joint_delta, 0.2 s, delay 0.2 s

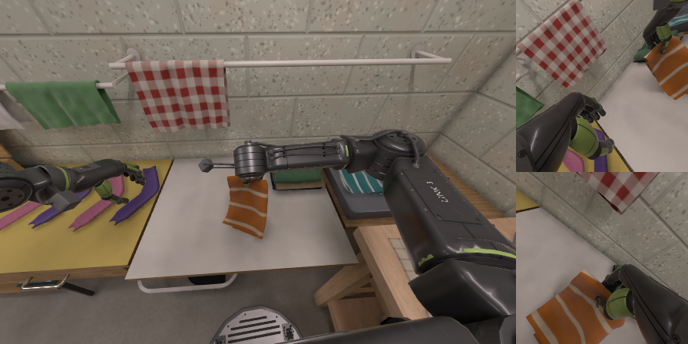R joints 87 23 -92 110 47 -91 94, 487 -29 149, 3 0 -100, 99 -11 3, 0, tips 17 43 122, 21 59 126, 4 58 125, -13 52 122, -28 54 109. L joints 65 85 -62 124 78 -46 16, 449 289 213, 19 -9 -98, -87 45 -21, 46, tips 14 -17 124, 21 -77 125, 4 -77 126, -13 -78 122, -28 -80 109. Torso joints 434. Base. Head -8 45. Camera 104 -9 586, 70 -10 -71, -14 -99 0

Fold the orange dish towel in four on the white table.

R569509545521575457480500t501516493i499486495m500493497r501499500l500500500 L501500501500502498500500t500500500i500500500m501500500r500500500l500500499 T499 B500500500 E499500
